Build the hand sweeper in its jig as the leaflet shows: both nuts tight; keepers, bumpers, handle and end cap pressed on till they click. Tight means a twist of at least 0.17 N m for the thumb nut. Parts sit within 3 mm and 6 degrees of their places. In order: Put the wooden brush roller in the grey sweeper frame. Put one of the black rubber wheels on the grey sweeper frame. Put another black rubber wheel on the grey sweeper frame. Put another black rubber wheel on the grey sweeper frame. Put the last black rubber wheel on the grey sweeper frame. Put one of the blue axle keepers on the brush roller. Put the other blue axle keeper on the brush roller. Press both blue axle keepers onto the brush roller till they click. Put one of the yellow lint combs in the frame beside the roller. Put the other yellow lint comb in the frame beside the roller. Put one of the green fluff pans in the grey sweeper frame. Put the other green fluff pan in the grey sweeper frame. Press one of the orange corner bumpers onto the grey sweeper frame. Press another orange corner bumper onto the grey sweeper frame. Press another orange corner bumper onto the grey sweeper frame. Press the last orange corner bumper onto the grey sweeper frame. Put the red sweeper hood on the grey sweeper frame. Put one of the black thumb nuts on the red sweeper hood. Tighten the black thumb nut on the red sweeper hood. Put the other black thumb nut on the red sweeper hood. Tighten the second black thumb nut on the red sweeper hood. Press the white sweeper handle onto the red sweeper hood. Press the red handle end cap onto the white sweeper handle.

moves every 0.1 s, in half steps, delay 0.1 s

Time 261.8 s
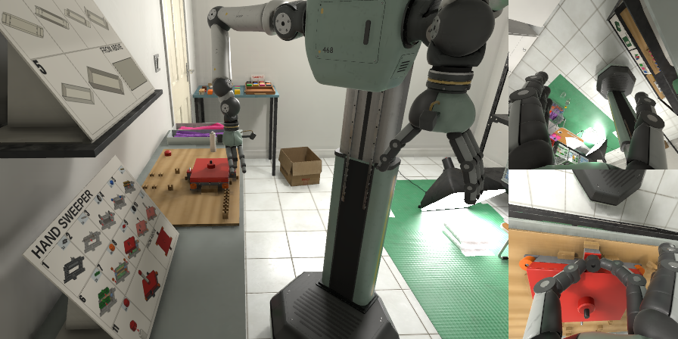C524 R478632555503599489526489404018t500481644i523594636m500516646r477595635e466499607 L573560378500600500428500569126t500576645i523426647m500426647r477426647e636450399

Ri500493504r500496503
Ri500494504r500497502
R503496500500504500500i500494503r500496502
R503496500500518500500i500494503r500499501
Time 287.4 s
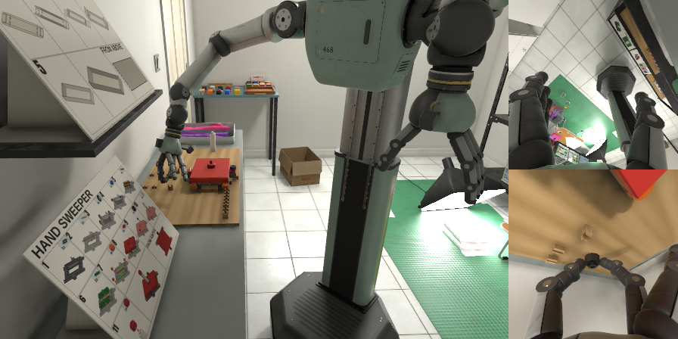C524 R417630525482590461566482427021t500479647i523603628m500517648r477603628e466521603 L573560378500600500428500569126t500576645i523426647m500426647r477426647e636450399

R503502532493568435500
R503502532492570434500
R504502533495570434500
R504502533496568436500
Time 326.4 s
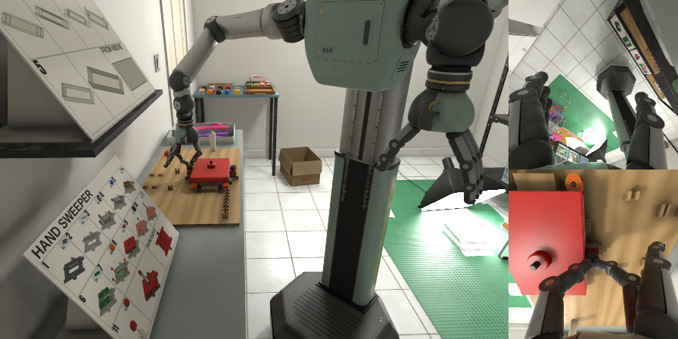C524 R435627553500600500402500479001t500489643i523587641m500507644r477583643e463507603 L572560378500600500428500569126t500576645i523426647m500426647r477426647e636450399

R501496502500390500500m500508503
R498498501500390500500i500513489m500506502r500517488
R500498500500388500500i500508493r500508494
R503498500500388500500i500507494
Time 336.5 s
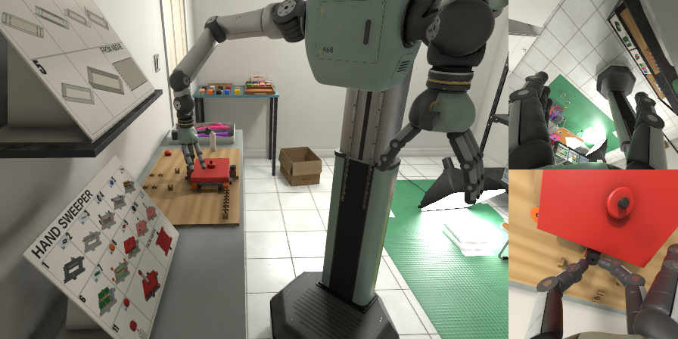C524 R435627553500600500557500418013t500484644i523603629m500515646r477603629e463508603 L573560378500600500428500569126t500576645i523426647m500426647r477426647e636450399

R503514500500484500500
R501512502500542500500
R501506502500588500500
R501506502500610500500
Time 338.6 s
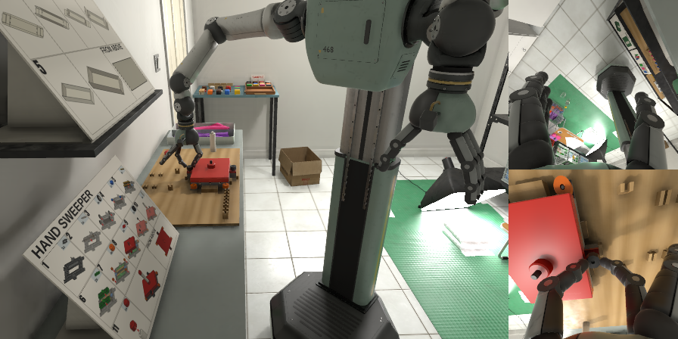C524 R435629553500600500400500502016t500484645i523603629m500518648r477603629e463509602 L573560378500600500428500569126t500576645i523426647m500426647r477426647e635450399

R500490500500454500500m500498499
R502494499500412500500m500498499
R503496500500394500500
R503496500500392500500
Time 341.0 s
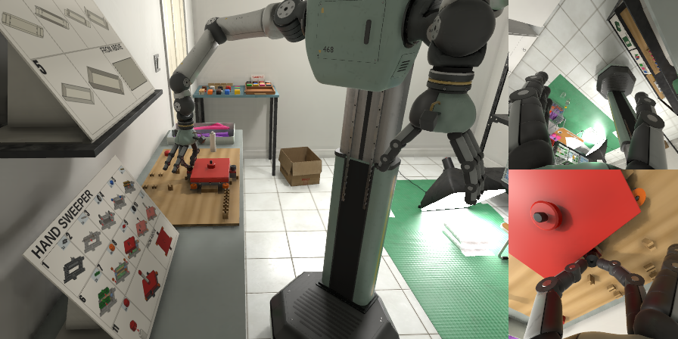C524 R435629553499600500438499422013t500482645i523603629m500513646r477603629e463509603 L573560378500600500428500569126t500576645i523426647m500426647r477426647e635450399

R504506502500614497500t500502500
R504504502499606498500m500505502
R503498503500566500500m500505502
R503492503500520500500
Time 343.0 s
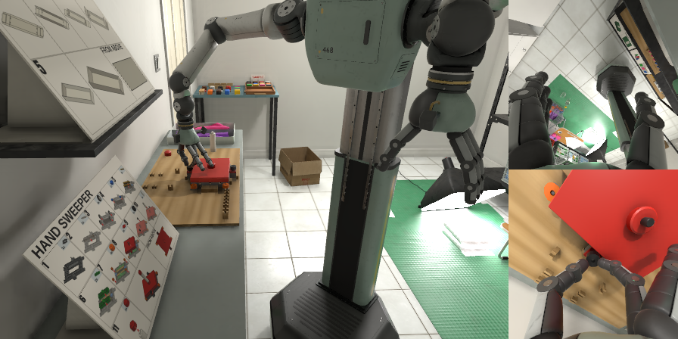C524 R435629553501600500578500437013t500484645i523603629m500514646r477603629e463509602 L573560378500600500428500569126t500576645i523426647m500426647r477426647e636450399

R501506502501610502500
R501506502500612500500m500502501
R501506502500614500500m500503502
R503506503500612500500t500501500
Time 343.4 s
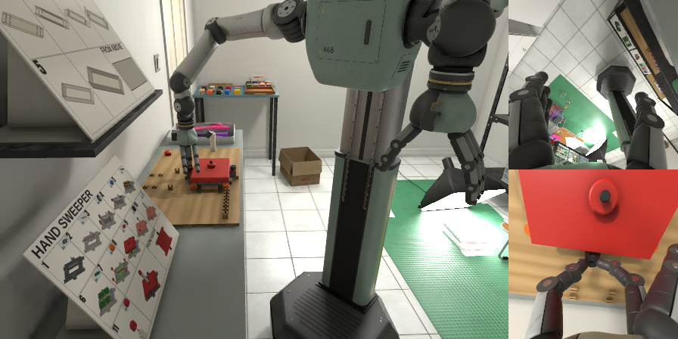C524 R435629553500600500516500401013t500483645i523603629m500513645r477603629e463509602 L573560378500600500428500569126t500576645i523426647m500426647r477426647e635450399

R503504503500614500500m500504503
R503504503500612500500
R501506502500612500500m500505503
R504506502500616500500t500502500
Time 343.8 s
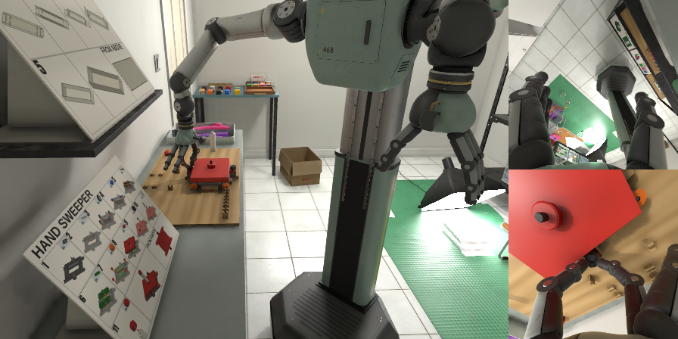C524 R435629553500600500439500421012t500483645i523603629m500513646r477603629e463509603 L573560378500600500428500569126t500576645i523426647m500426647r477426647e635450399

R504506502502614499500
R504506502502606499500m500506503
R501506502500568500500
hold
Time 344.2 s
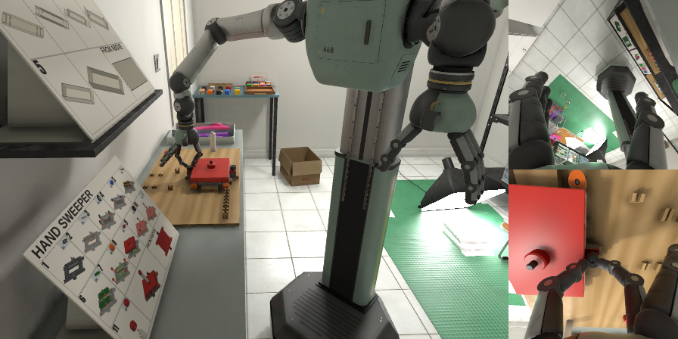C524 R435629553500600500400500491012t500484645i523603629m500514646r477603629e463510603 L573560378500600500428500569126t500576645i523426647m500426647r477426647e636450399

Rm500506502
hold
R503504503m500506502
R504494502
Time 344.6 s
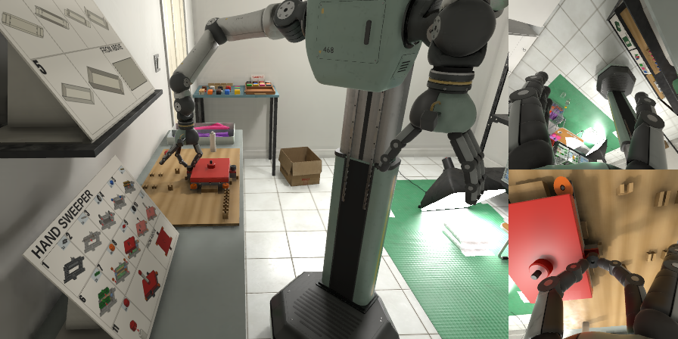C524 R435629553500600500400500502014t500484645i523603629m500516647r477603629e463510603 L573560378500600500428500569126t500576645i523426647m500426647r477426647e636450399

R503486500500494500500t500499500m500501500
R501488502500456500500m500497499
R501492502500414500500m500496498
R501496502500394500500
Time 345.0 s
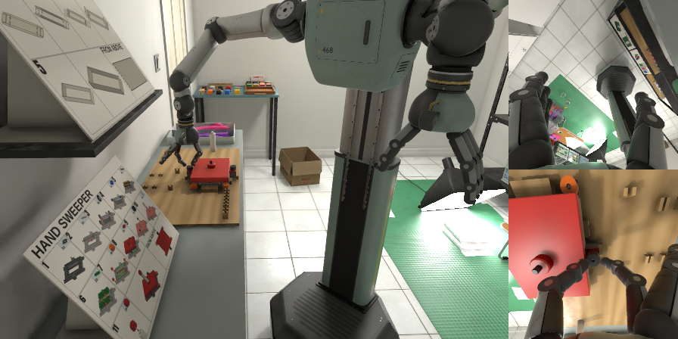C524 R435627553500600500401500488017t500484645i523603629m500519648r477603629e463508603 L573560378500600500428500569126t500576645i523426647m500426647r477426647e636450399

R501498502500390500500m500497499
R501500502500388500500
R503500500500388500500m500499500
R503500500500388500500
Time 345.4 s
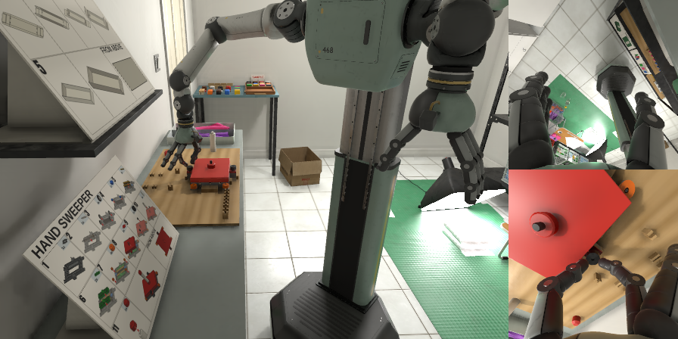C524 R435627553500600500440500420014t500484645i523603629m500515647r477603629e463508603 L573560378500600500428500569126t500576645i523426647m500426647r477426647e636450399

R503498500500388500500
R503498500500390500500
R503498500500388500500
R501498502500388500500
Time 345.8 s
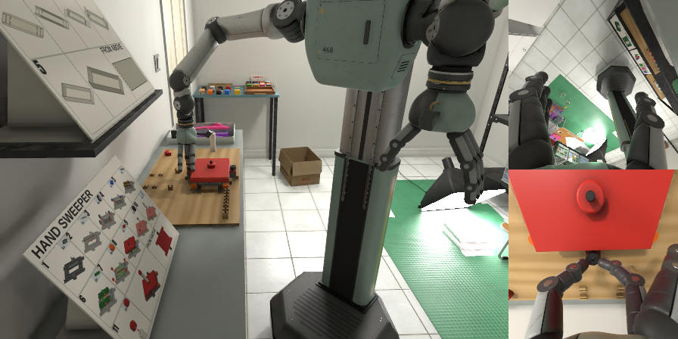C524 R435627553500600500519500402014t500484645i523603629m500515647r477603629e463508603 L573560378500600500428500569126t500576645i523426647m500426647r477426647e636450399

R501500502500394500500
R501506502500436500500
R502514499498486501500
R502510499498542501500
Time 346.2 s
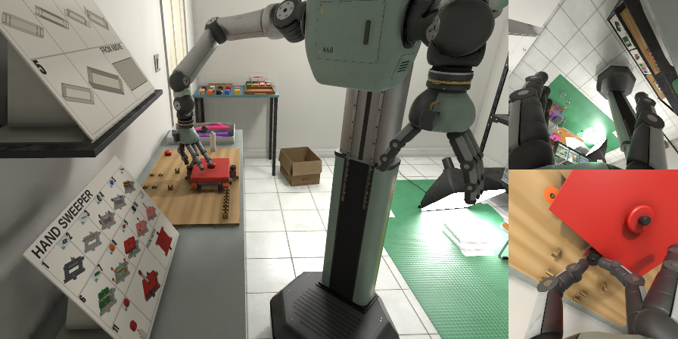C524 R435628553500600500578500437014t500484645i523603629m500515647r477603629e463509603 L573560378500600500428500569126t500576645i523426647m500426647r477426647e636450399

R501506502500588500500
R500506500500610500500
R500506500500614500500
R501504502500614500500m500502502
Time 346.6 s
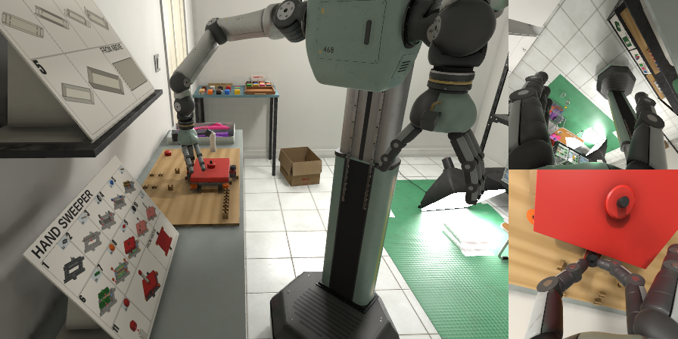C524 R435629553500600500537500407013t500483645i523603629m500513645r477603629e463510603 L573560378500600500428500569126t500576645i523426647m500426647r477426647e636450399

R500504503500614500500m500503502
R500504503500614500500
R503504503502616499500m500504502
R503504503502614499500t500501500
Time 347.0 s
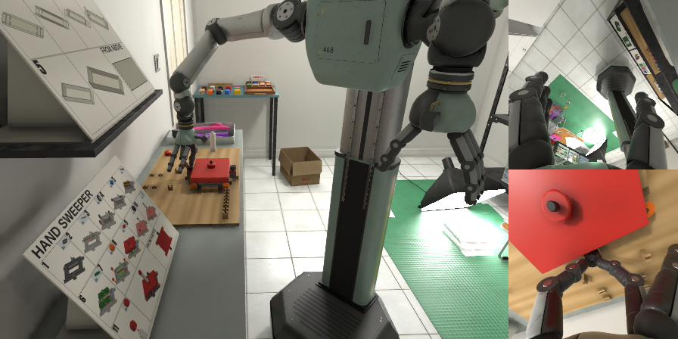C524 R435629553500600500455500411012t500483645i523603629m500513646r477603629e463510603 L573560378500600500428500569126t500576645i523426647m500426647r477426647e635450399

R503504503500612500500m500504503
R503504503500614500500m500505503
R501504502500608500500
R501498502500568500500
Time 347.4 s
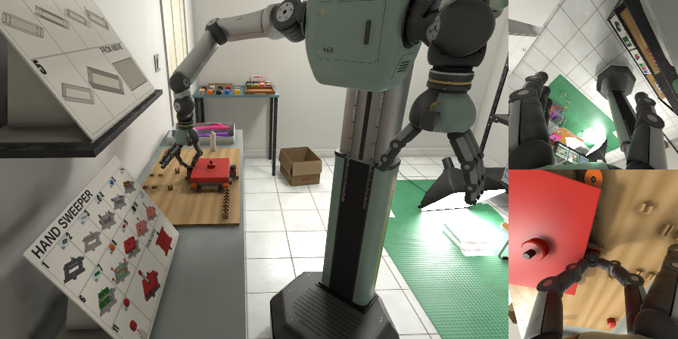C524 R435629553500600500404500473012t500483645i523603629m500513646r477603629e464510603 L573560378500600500428500569126t500576645i523426647m500426647r477426647e636450399

R503490503500516500500m500506502
R501490502500458500500m500504501
R503494500500414500500m500499499
R504498499500394500500m500497498
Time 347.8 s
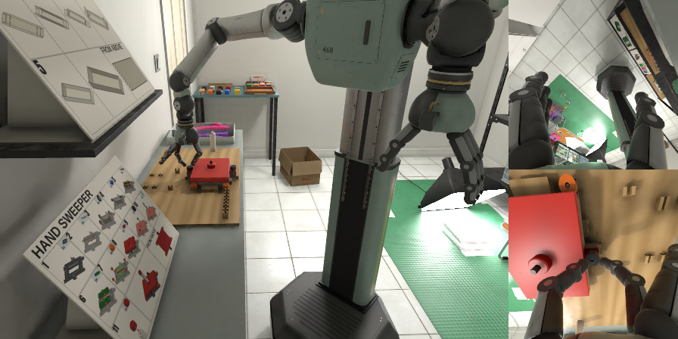C524 R434628553500600500401500488017t500484645i523603629m500518648r477603629e464509603 L573560378500600500428500569126t500576645i523426647m500426647r477426647e636450399

R503498500500388500500
R503498500500390500500m500498499
R503498500500390500500
R503498500500388500500
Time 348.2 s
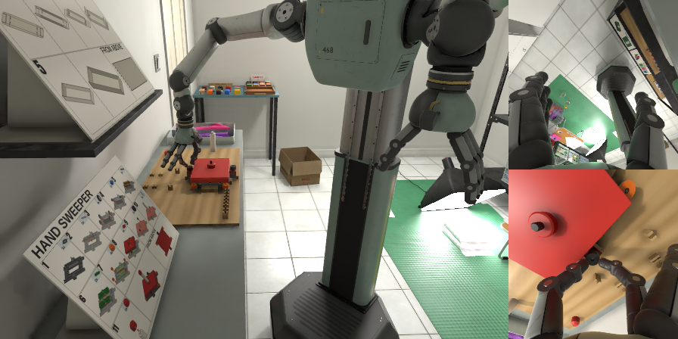C524 R435628553500600500440500420014t500484645i523603629m500515647r477603629e464509603 L573560378500600500428500569126t500576645i523426647m500426647r477426647e636450399

R501498502500388500500
R501498502500388500500
R503496500500390500500
R503496500498390501500
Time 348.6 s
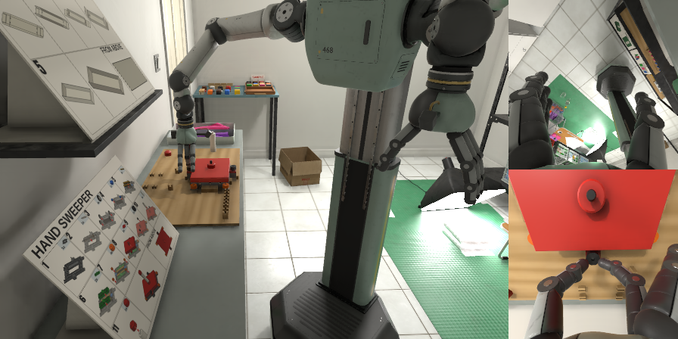C524 R435628553500600500520500402014t500484645i523603629m500515646r477603629e464509603 L573560378500600500428500569126t500576645i523426647m500426647r477426647e636450399

R503498500498396501500
R503508500500436500500e494504492
R503514500500482500500
R499510498501534502500
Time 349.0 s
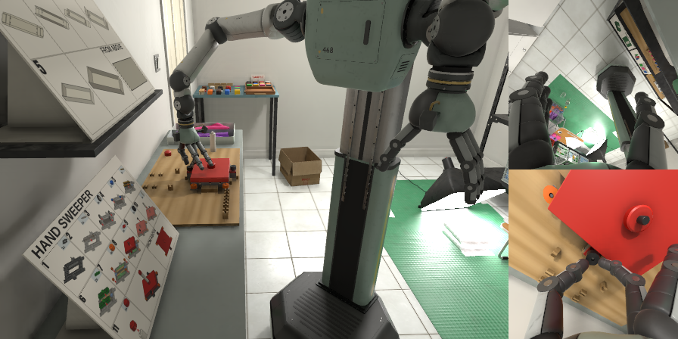C524 R435628553500600500578500437014t500484645i523603629m500515646r477603629e463509603 L573560378500600500428500569126t500576645i523426647m500426647r477426647e636450399

R503504503500572500500
R504502502500590500500t500499500
R504502502500590500500
R504502502500590500500
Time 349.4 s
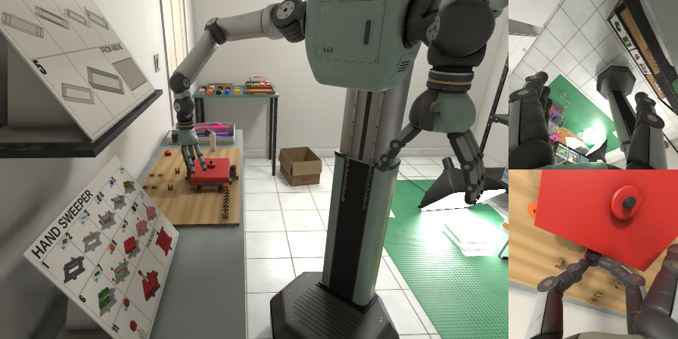C524 R435629553500600500545500411014t500484645i523603629m500515646r477603629e463510603 L573560378500600500428500569126t500576645i523426647m500426647r477426647e636450399

R504502502500592500500
R504502502500592500500
R506502501499592498500m500499500
R506502501499592498500
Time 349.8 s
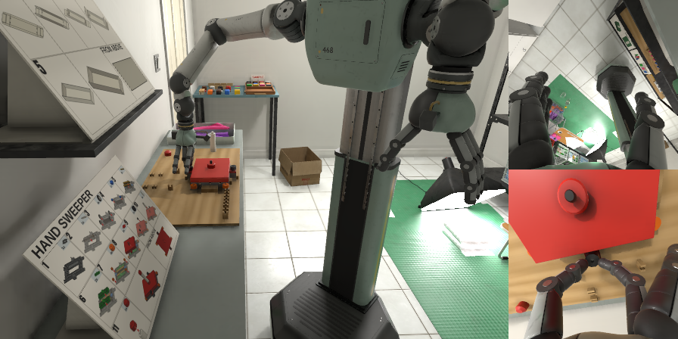C524 R434629553499600500480500402015t500483645i523603629m500515646r477603629e463510603 L573560378500600500428500569126t500576645i523426647m500426647r477426647e636450399

R503502500500584500500
R503502500500554500500
Rt500501501
hold
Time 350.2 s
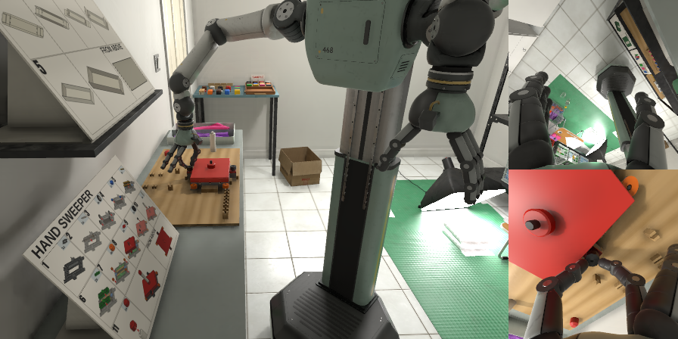C524 R434629553500600501431500427014t500483645i523603629m500515647r477603629e463510603 L573560378500600500428500569126t500576645i523426647m500426647r477426647e636450399

R506502498500502500500t500500501m500498500
hold
Rm500498500
R506500498t500498500m500499500
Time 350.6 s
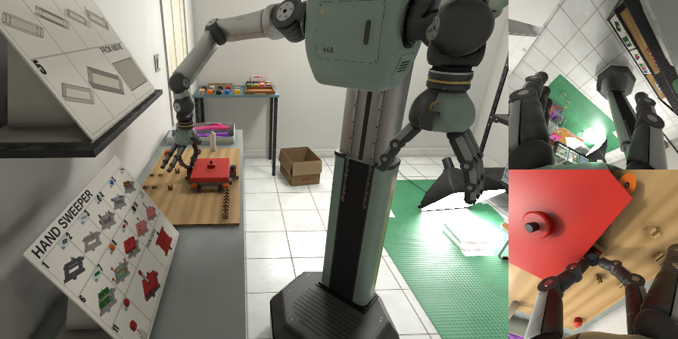C524 R434629553500600501430500429014t500484645i523603629m500515647r477603629e463510603 L573560378500600500428500569126t500576645i523426647m500426647r477426647e636450399

R507494496t500494500m500504500
R506486498497494500500t500489500m500508500
R504486502496460501500t500489500m500509500
R503492503494422505500t500494500m500506500
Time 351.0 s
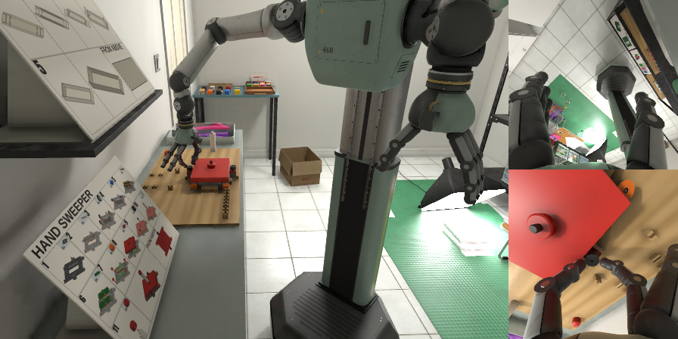C524 R435628553500600500434500425024t500478645i523603629m500519647r477603629e463509603 L573560378500600500428500569126t500576645i523426647m500426647r477426647e636450399

R504498502491402505500t500498500
R501498502490400503500t500501500
R501498502488400502500
R501500502489406499500
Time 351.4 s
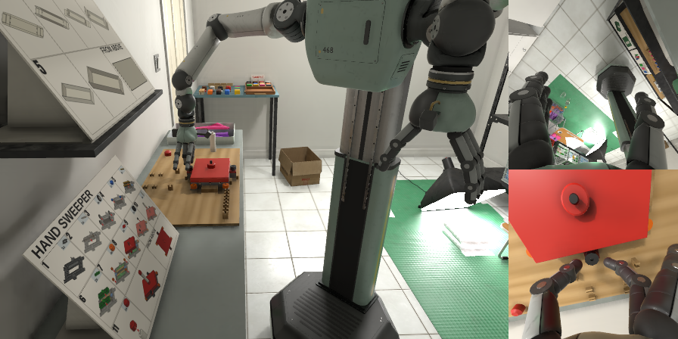C524 R435627553500600493499493400032t500474645i523603629m500524647r477603629e465506605 L573560378500600500428500569126t500576645i523426647m500426647r477426647e636450399

R501506502494440499500
R500514500
R503518500500498500500
R503516500
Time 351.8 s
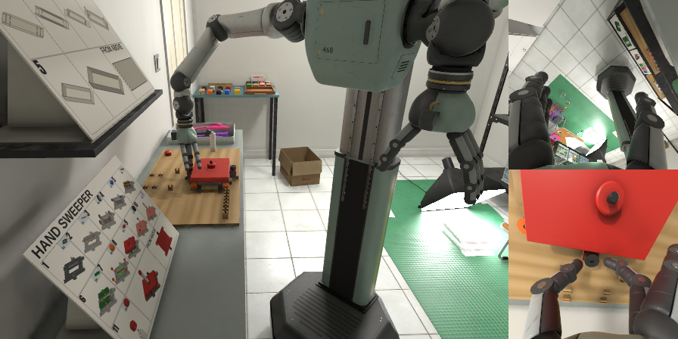C524 R435630553504599490534489407032t500475645i523603629m500524647r477603629e465506605 L573560378500600500428500569126t500576645i523426647m500426647r477426647e636450399

R503510500
R501504502
hold
hold
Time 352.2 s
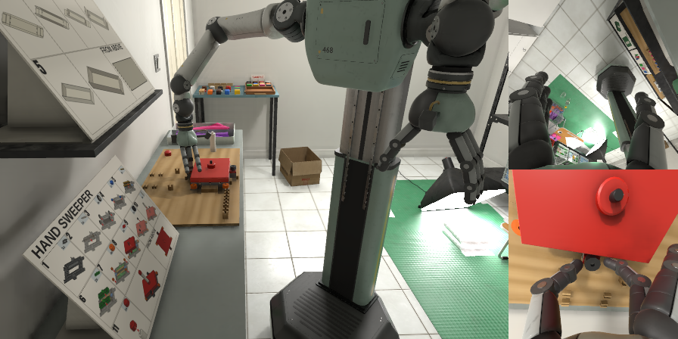C524 R435632553504599490534489406032t500475645i523603629m500524647r477603629e464508604 L573560378500600500428500569126t500576645i523426647m500426647r477426647e636450399

R503498500
hold
Rt500502500m500497500
Rt500506500m500494500
hold
Rt500505500m500494500
Rt500501500m500494500
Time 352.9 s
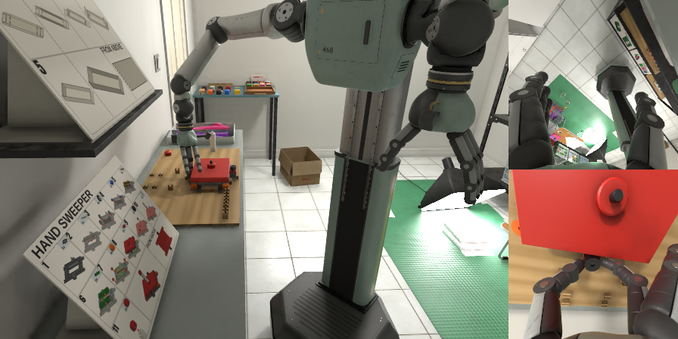C524 R435632553504599490533489406023t500478645i523603629m500519647r477603629e464508604 L573560378500600500428500569126t500576645i523426647m500426647r477426647e636450399

Rt500502499m500498499
Rt500514494i500497502m500480491r500497502
Rt500527488i500494505m500464479r500494505
Rt500534481i500494505m500454468r500494505
Rt500533482i500494505m500455469r500494505
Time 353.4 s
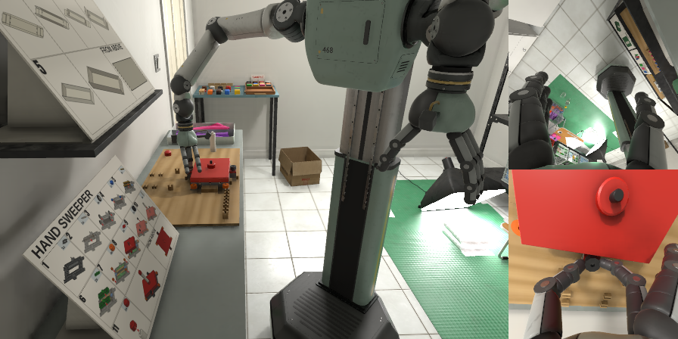C524 R435632553504599490533489406018t500481645i523599632m500516646r477599632e464508604 L573560378500600500428500569126t500576645i523426647m500426647r477426647e636450399

Ri500494505r500494505
Ri500493505r500493505
Ri500493504r500493504
Ri500493504r500493504
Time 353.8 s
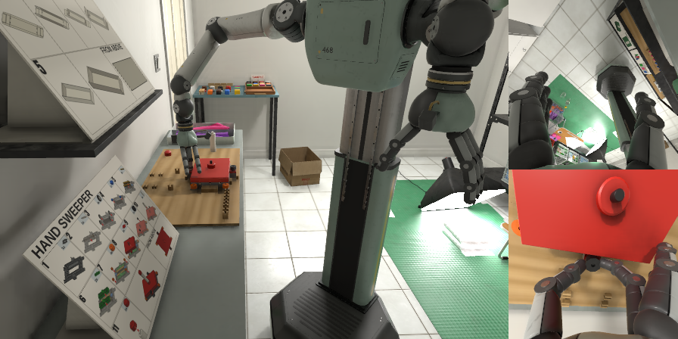C524 R435632553504599490533489406017t500481644i523592638m500516646r477592638e464508604 L573560378500600500428500569126t500576645i523426647m500426647r477426647e636450399

R503496500500502500500i500493504r500493504
R503496500500518500500i500493504r500493504
R503496500500534500500i500493504m500455468r500493504
R504498499498544501500i500494503r500494503
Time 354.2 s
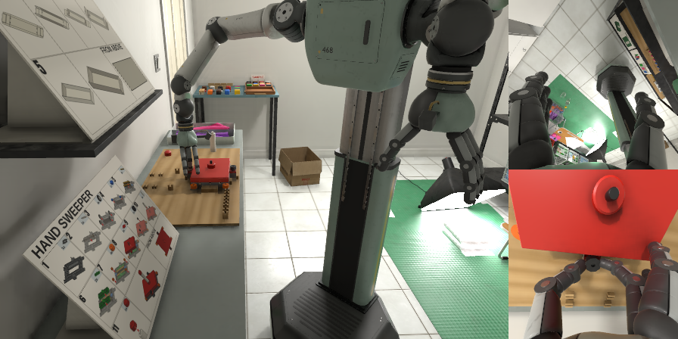C524 R435632553503599489525489404017t500481644i523583643m500516646r477583642e464508604 L573560378500600500428500569126t500576645i523426647m500426647r477426647e636450399

R503498497498548501500
R503496497500550500500
R503496497500546500500
R503498497500530500500
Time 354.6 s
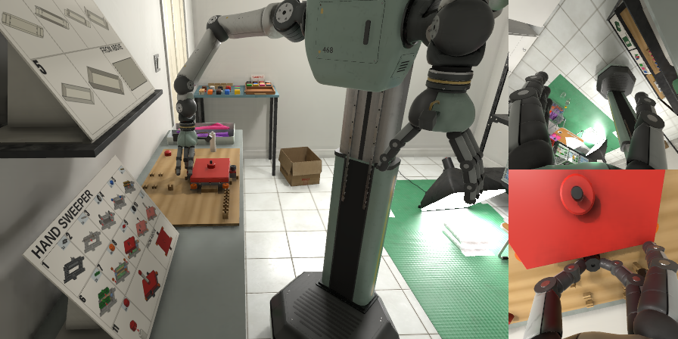C524 R435632553499599489489489401017t500481644i523579645m500516646r477579645e465507605 L573560378500600500428500569126t500576645i523426647m500426647r477426647e636450399

hold
hold
R502496499498498501500t500525489i500499500m500464479r500499500
R503498497498494501500t500509497m500486495
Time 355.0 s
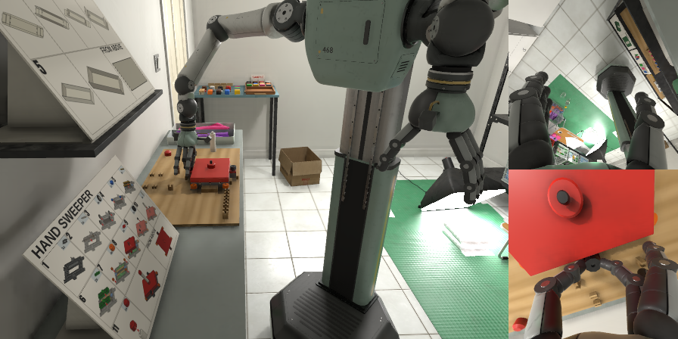C524 R435632553498599489480489403017t500481644i523579645m500516646r477579645e465507605 L573560378500600500428500569126t500576645i523426647m500426647r477426647e636450399

R502498499500480500500t500499500i500501500m500499500r500501500
R502498499500466500500i500501500m500501500r500501500
R502498499500450500500
R503500500500440500500t500500499m500501499
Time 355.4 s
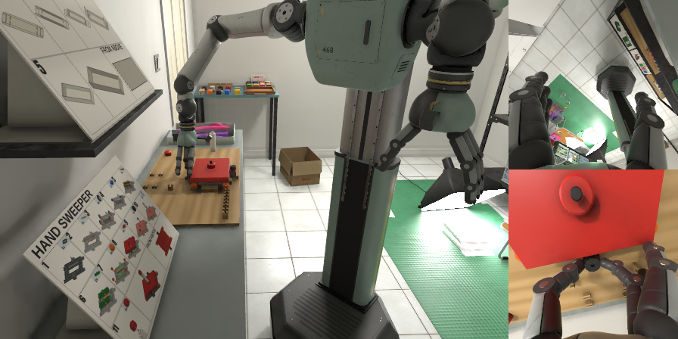C524 R435632553500599489499489401022t500478645i523579645m500518647r477579645e465507605 L573560378500600500428500569126t500576645i523426647m500426647r477426647e636450399

R500498500500448500500t500499499m500502499
R501498502500460500500t500497499m500504499
R501498502500478500500m500503500
hold
